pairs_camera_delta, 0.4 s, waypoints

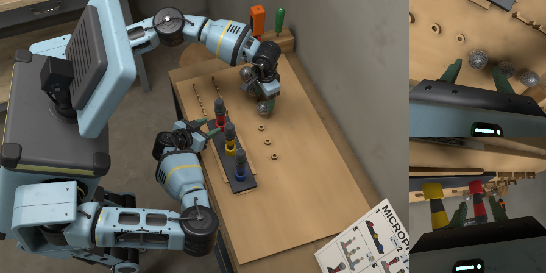R 17 -33 1478, 63 -31 71, -73 -53 43, 50. L 199 -122 1523, 7 55 83, -42 -74 53, 70. Base. Camera 1291, -6 -56 -83

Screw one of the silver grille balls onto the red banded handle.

R: position x=+39 y=-23 z=+24 rotation rx=+0.0 ry=-0.1 rz=+0.0 | L: position x=+3 y=+24 z=+35 rotation rx=+0.0 ry=-0.1 rz=+0.0
